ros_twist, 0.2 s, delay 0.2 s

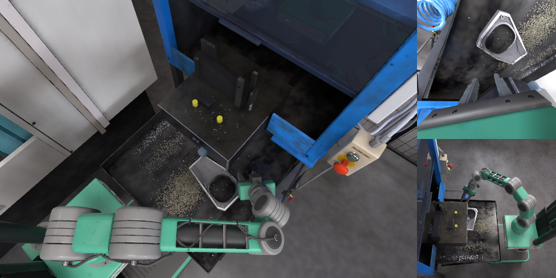R 548 -231 172, 37 47 -80, -73 68 6, 42. Camera 283 -311 1059, 29 29 -91, 66 -75 -3

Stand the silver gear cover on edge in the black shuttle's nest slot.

twist: {linear: {x: -0.011, y: 0.063, z: -0.186}, angular: {x: 0.01, y: -0.12, z: 1.13}}
gripper: {position: 0.042}
